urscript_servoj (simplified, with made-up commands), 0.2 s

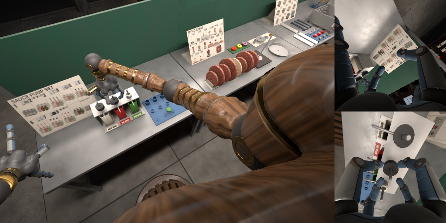R joints 9 51 -58 70 42 -100 70, 758 10 1015, 0 0 -100, 91 -41 0, 63, tips 0 -41 179, 41 0 179, 0 41 179, -40 0 179. L joints 100 77 -125 133 9 -46 -23, 570 440 1082, 75 2 -66, -3 100 0, 57, tips 0 39 179, 146 0 158, 0 -38 179, -145 0 158. Torso joints 543. Base. Camera 97 -29 1772, 45 -25 -86, -48 -88 0
right: servoj([0.1602, 0.8958, -1.0158, 1.2257, 0.7392, -1.7471, 1.2136])
right: rq_move(173)
right: set_thumb([0.000, -0.041, 0.179])
right: set_index([0.041, 0.000, 0.179])
right: set_middle([0.000, 0.041, 0.179])
right: set_ring([-0.040, 0.000, 0.179])
left: servoj([1.7499, 1.3372, -2.1808, 2.3294, 0.1633, -0.8061, -0.3937])
left: rq_move(180)
left: set_thumb([0.000, 0.039, 0.179])
left: set_index([0.146, 0.000, 0.158])
left: set_middle([0.000, -0.038, 0.179])
left: set_ring([-0.145, 0.000, 0.158])
set_torso([0.543])
set_base([0.000, 0.000, 0.0000])

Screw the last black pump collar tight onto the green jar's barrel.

right: servoj([0.1920, 0.9278, -1.0100, 1.2973, 0.7745, -1.8222, 1.2171])
right: rq_move(167)
right: set_thumb([0.000, -0.044, 0.179])
right: set_index([0.044, 0.000, 0.179])
right: set_middle([0.000, 0.044, 0.179])
right: set_ring([-0.044, 0.000, 0.179])
left: servoj([1.7497, 1.3361, -2.1814, 2.3292, 0.1623, -0.8070, -0.3938])
left: set_middle([0.000, -0.039, 0.179])
left: set_ring([-0.146, 0.000, 0.158])
set_base([0.000, 0.000, 0.0001])
